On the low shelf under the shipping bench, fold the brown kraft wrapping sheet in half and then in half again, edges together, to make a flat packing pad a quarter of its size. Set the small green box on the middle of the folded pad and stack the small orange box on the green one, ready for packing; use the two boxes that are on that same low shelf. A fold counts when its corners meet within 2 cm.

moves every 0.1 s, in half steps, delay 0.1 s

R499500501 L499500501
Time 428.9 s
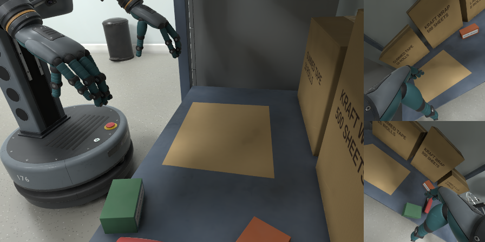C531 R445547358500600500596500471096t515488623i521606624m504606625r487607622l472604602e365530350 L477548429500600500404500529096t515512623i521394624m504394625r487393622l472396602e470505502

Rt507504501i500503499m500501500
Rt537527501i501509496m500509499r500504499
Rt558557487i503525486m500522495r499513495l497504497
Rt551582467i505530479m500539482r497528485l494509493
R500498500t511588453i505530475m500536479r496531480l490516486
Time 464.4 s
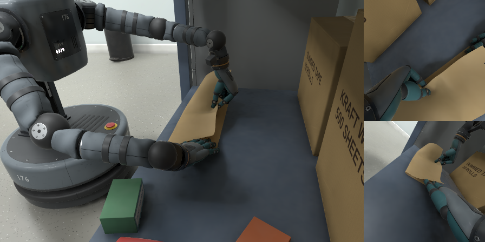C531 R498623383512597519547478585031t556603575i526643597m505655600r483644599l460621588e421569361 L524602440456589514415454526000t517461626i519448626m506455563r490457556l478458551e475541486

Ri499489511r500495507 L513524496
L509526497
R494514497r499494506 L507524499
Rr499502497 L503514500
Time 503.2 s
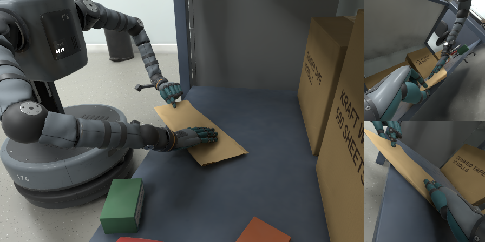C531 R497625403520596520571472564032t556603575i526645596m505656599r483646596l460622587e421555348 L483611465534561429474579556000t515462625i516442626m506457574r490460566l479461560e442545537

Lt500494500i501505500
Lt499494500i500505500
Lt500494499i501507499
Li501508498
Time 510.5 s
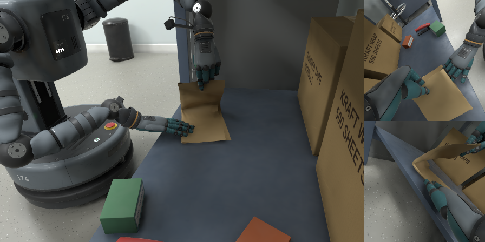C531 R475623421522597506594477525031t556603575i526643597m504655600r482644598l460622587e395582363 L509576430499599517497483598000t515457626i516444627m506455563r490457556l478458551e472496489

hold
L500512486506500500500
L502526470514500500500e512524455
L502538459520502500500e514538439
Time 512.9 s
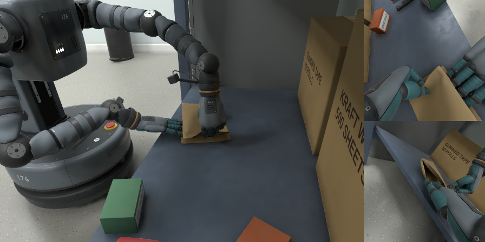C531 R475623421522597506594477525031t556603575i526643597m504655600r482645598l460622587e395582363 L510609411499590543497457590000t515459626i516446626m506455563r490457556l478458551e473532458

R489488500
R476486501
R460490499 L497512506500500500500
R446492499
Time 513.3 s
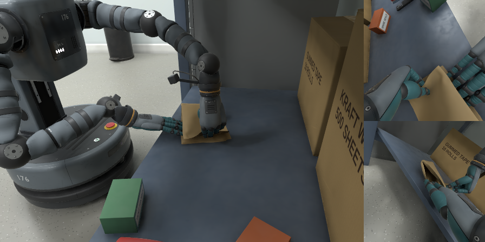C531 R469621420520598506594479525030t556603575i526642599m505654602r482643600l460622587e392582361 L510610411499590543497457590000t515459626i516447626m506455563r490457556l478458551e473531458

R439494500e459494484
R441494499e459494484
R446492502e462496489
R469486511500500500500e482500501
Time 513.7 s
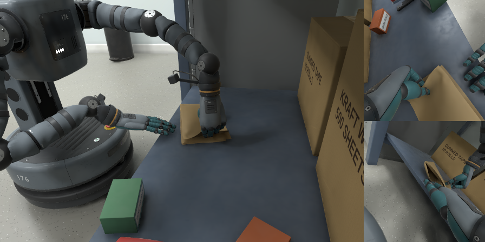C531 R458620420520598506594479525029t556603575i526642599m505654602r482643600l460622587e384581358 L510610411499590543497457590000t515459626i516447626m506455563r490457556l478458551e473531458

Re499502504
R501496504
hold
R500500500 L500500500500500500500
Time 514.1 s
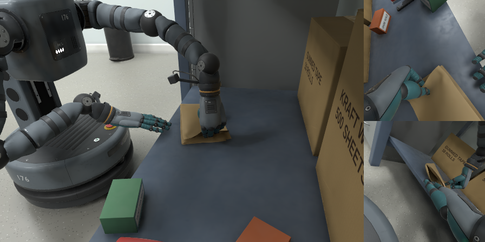C531 R455618421520598506594479525029t556603575i526642599m505654602r482643600l460622587e382581359 L510610411499590543497457590000t515459626i516447626m506455563r490457556l478458551e473531458

hold
L499500501
hold
hold
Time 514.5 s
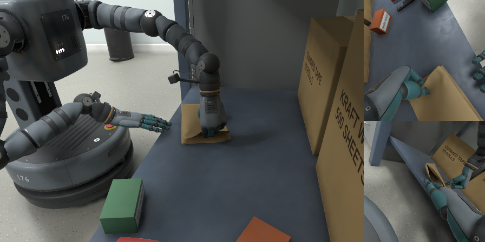C531 R455618421520598506594479525029t556603575i526642599m505654602r482643600l460622587e382581359 L510609411499590543497457590000t515459626i516446626m506455563r490457556l478458551e473531458

hold
R500482517501502496500 L499504501
R499464531502504493500 L497508503
R501456538500504492500 L497510503503500500500
R501458538500502492500 L499514504
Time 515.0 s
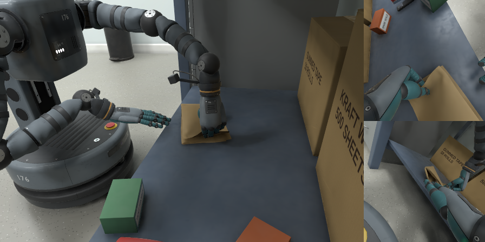C531 R456613426524597506594475523029t556603575i526642599m505654602r482643600l460622587e383584364 L510609411499590543497457590000t515459626i516446626m506455563r490457556l478458551e473532457

R501456538502502493500 L497514506
R501456535501504496500
R500472523
hold
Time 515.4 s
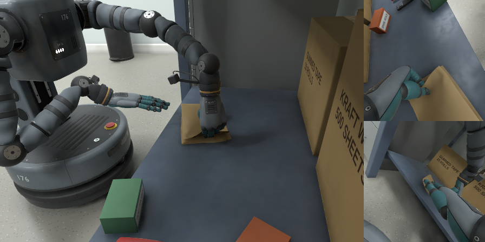C531 R456604433528596506593471521029t556603575i526642599m505654602r482643600l460622587e385587371 L510610411499590543497457590000t515459626i516447626m506455563r490457556l478458551e472532457

hold
hold
hold
R528504509501498496500 L497514506501502501500
R558508520502496493500
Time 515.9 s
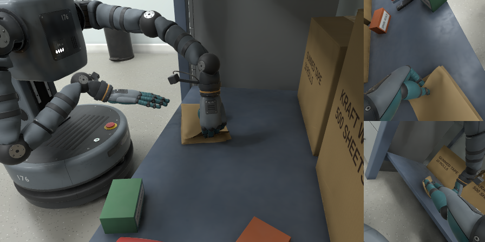C531 R458604434529595507593470521029t556603575i526642599m505654602r482643600l460622587e387587372 L510610411499590543497457590000t515459626i516447626m506455563r490457556l478458551e472532457

R576510524502496493500e558500517
R586510526502496493500
R593512527503494492500
R596512530503494489500
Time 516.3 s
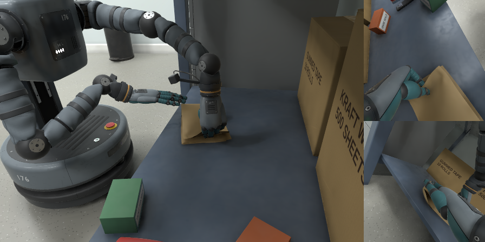C531 R474606440533594508591466524029t556603575i526642599m505654602r482643600l460622587e396587376 L510610411499590543498457590000t515459626i516447626m506455563r490457556l478458551e472532457

R598512530503496489500
R597514526503496489500
R592516517504498487500
R580520509504500487500e542482523
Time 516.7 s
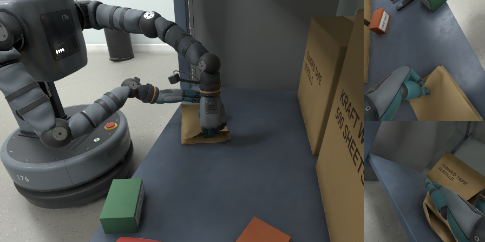C531 R498610446541591512587458526029t556603575i526642599m505654602r482643600l460622587e412584385 L510610411499590543498457590000t515459626i516447626m506455563r490457556l478458551e472532457

R555530505503500489500e525488520
R530540505e505500523
R511542506501500496500e495506521
R503536509e500502514
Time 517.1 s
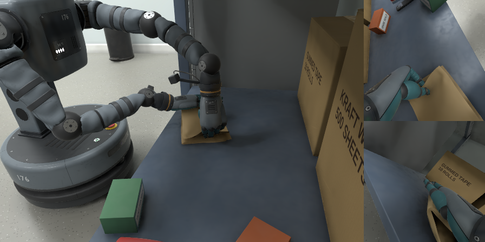C531 R506617447545588513585453525029t556603575i526642599m505654602r482643600l460622587e415582389 L510610411499590543498457590000t515459626i516447626m506455563r490457556l478458551e472532457

R498532510e504498507
R500530508e507496507
R500530508e510494507
R498532507e510494507
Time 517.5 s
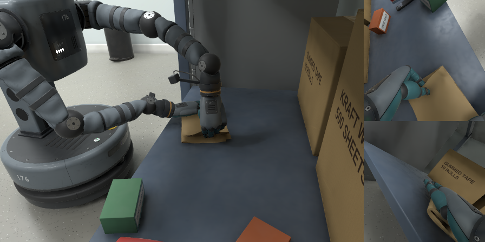C531 R507624450546588514584452525030t556603575i526642599m505654602r482643599l460622587e416582391 L510610411499590543498457590000t515460626i516447626m506455563r490457556l478458551e472532457

R499530504e505496509
R497526503e503500509
R499522501
hold
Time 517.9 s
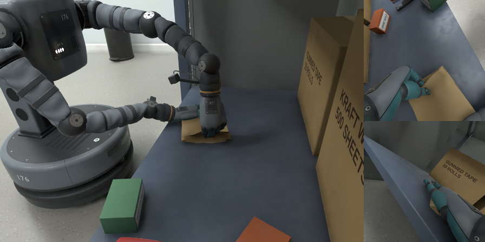C531 R507628450546588514584452525030t556603575i526642599m505655601r481644598l460623586e418581392 L510610411499590543498457590000t515460626i516447626m506455563r490457556l478458551e472532457

R497514500
hold
hold
hold
Le499518504
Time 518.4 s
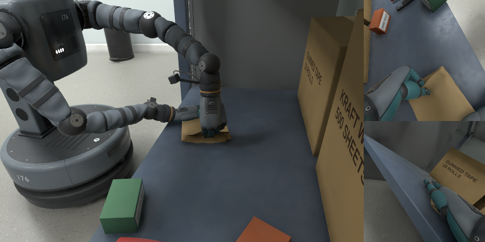C531 R507628450546588514584452525030t556603575i526642599m505655601r481644598l460623586e417581392 L510610411499590543498457590000t515460626i516447626m506455563r490457556l478458551e472532457

Le498526507
Le498526507
R496510501 Le497526506
Le496528504
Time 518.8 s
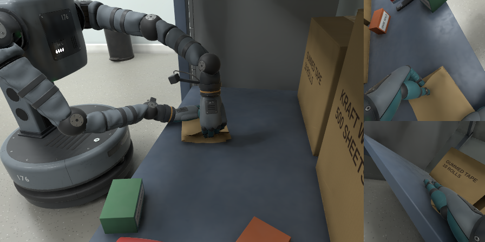C531 R507628450546588514584452525030t556603575i526642599m505655601r481644598l460623586e417581392 L510610411499590543498457590000t515460626i516447626m506455563r490457556l478458551e472536458

Le494528503
Le494528503
Le493526501
Le492526500
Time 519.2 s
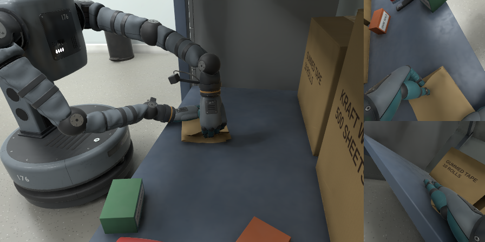C531 R507628450546588514584452525030t556603575i526642599m505655601r481644598l460623586e417581392 L510610411499590543498457590000t515460626i516447626m506455563r490457556l478458551e472539459

Le492526500
Le492526497
L497508503t501482494i502513495m501500501r500500501l500500501
R494510500499500504500 L497500500499500501500t500497498i500501499m500501505r500502503l500500503
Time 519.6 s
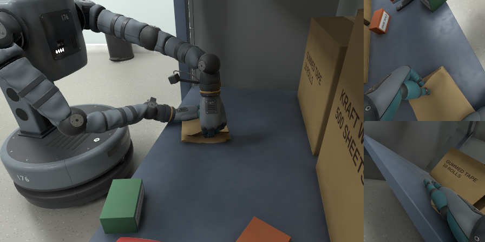C531 R507628450546588514584452525030t556603575i526642599m505655601r481644598l460623586e417581392 L510610411499590543498457590000t515460626i516447626m506455563r490457556l478458551e470544459

Re507496496 L499490493493500501500t500512499i499487500m500500506r500503508l501502506
R494510500497500503500 L497484486489500500500t500517498i499484499m500502508r500502505l501502507
L499478482484500498500t501517498i499483499m500501506
L500478483484500498500t500509499i499492499r500500502l500501503
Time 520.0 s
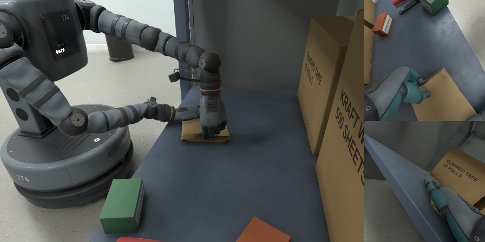C531 R507628450545588514585453525030t556603575i526642599m505655601r481644598l460623586e418581391 L510608409499592539498461592006t515468625i516438626m506456569r490460562l479460557e471544461

L500474489483496500500m500500502e504508524
L499464496483494500500r500500502
L503456509482490498500m500500501r500500502
Ri501499501 L504450516479486498500
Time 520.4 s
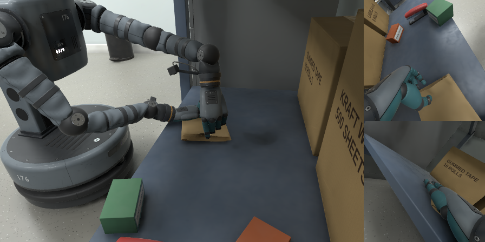C531 R507628450545588513585453526030t556603575i526642599m505655601r481644598l460623586e419580391 L510602406499596527496473596018t515477624i515430625m506457573r490460564l478461559e472545467

L505456526479480498500
L506468530483474497500
Ri500499501 L508478537487468496500
L508480543489466497500
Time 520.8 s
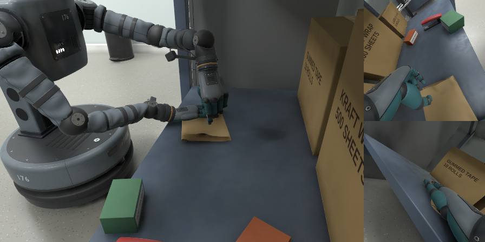C531 R507628450545588513585453526030t556603575i527642599m505655601r481644598l460623586e419580391 L512593411498599512480487597018t515477624i515430625m506457574r490460566l478461560e473546482

L508480540489470497500e481534546
L506482535490474496500e466568516
Ri499499502 L508484537492472497500e455584493
L509484538492472497500e454576484
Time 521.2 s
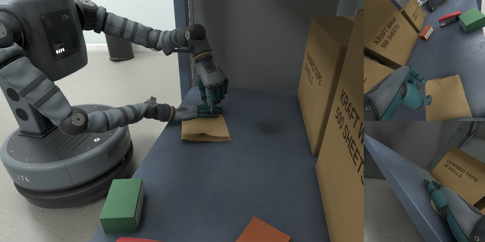C531 R507628450545588514585453525030t556603575i526641599m505655601r481644598l460623586e418580391 L514588419500600503458497591018t515477624i515430625m506457574r490460566l478461560e469554492

L506488535494476497500e461556482
Ri501501498 L502494520497488497500e480528488
Ri501505494 L500500503500496500500
Ri502505494
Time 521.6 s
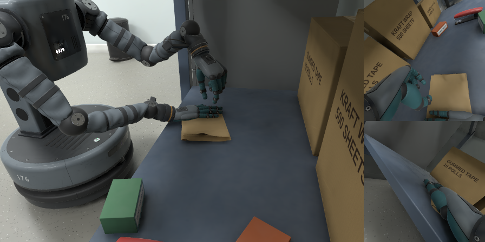C531 R506628450545588514585453526030t556603575i526642600m505655601r481644598l460623586e418580391 L515586426502600498443503582018t515477624i515430625m506457574r490460566l478461560e461567490

Ri502505494 L499498499
Ri500501499 L499490504
Ri499498503 L497464517497496497500e493508493
R497504497 L492442532494490494500e485518487
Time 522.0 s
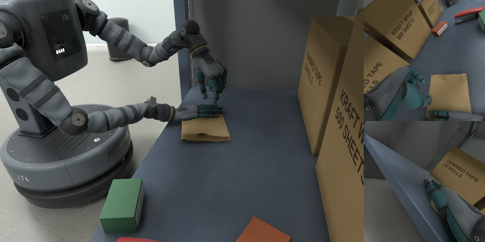C531 R506628450545588513585453526032t556603575i528646594m505655601r481644598l460623586e419581391 L515585426501600498443502582018t515477624i515430625m506457574r490460566l478461560e461566490

R497494497i499497503e507494490 L483440552493486496500e482520498
R497480497i500498502e515488480 L477448569493486496500e480520514
R499466499i500498502e515488478 L470466584496490496500e474520533
R500456500e512490480 L464482590497492497500e468520550
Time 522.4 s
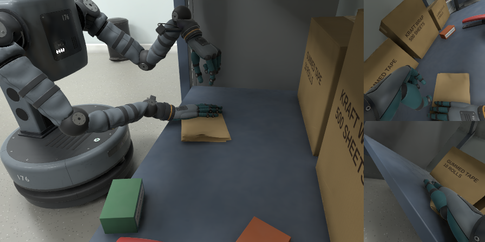C531 R506625450544589513585454526030t556603575i526642598m505654602r482643599l460622586e421579388 L511572439507599492435510575018t515477624i515430625m506457574r490460566l478461560e456572492

R500450500e512490480 L463488591497492497500e463516557
R500444494e513486476 L461490593497492497500e459514559
R496434482e512482463 L461492593499494499500
R494428462499500501500e512478449 L463492588499494499500
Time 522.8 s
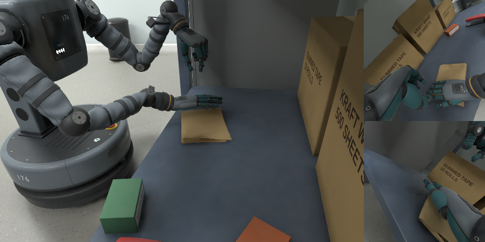C531 R506616450544589513585454525029t556603575i526642599m505654602r482643600l460622586e423577384 L505569457510599490431514571018t515477624i515430625m506457574r490460566l478461560e449575502

R489440436498502510500e507474435 L467492581499494499500
R483458416497506517500e499474429 L472492572499494499500
R482468406495506518500e490474429 L475494560499496499500
R482472403495504518500e487470429 L479496548499498499500
